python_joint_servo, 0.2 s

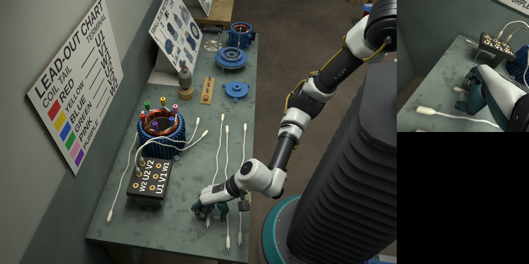R joints -10 20 90 -20 -58 97, 382 -447 17, 31 4 -95, 24 -97 4, 13, tips 17 27 106, 17 67 108, 6 44 74, -10 40 66, -21 39 60. Torso joints 458. Base. Camera 752 -300 911, -58 -28 -77, -44 90 0
arm.servo_j([-0.179, 0.355, 1.562, -0.349, -1.021, 1.695])
arm.gripper.move(0.013)
arm.move_thumb(0.017, 0.027, 0.106)
arm.move_index(0.017, 0.067, 0.108)
arm.move_middle(0.006, 0.044, 0.074)
arm.move_ring(-0.010, 0.040, 0.066)
arm.move_little(-0.021, 0.039, 0.060)
torso.move(0.458)
base.move(0.000, 0.000, 0.000)

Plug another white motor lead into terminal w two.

arm.servo_j([-0.177, 0.358, 1.540, -0.341, -0.985, 1.678])
arm.gripper.move(0.014)
arm.move_thumb(0.018, 0.027, 0.106)
arm.move_ring(-0.010, 0.041, 0.065)
base.move(0.000, 0.000, 0.001)
